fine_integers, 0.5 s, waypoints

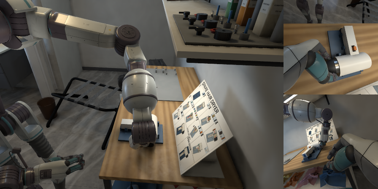R 383 3 67, 8 86 -50, 97 5 25, 6, tips 22 45 153, 30 71 155, 6 71 154. L 632 235 57, 32 71 -62, 73 23 65, 33, tips 21 -21 153, 22 -93 155, 9 -56 80. Base. Camera 817 -338 728, -31 77 -56, 92 38 2
38343,344,6688,-14702,-17934,-11127,604,2162,4467,15318,2978,7123,15466,585,7100,15432,63242,23457,5658,-13609,-23999,-13319,3255,2083,-2142,15323,2182,-9295,15488,852,-5577,8017,0,0,0

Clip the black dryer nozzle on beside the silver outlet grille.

38343,351,6693,-14683,-17957,-11134,630,2167,4524,15259,2977,7149,15476,585,7129,15464,63000,24191,5683,-13636,-24131,-13212,1755,2375,-4230,14927,2464,-7290,15066,852,-5577,7917,0,3,2
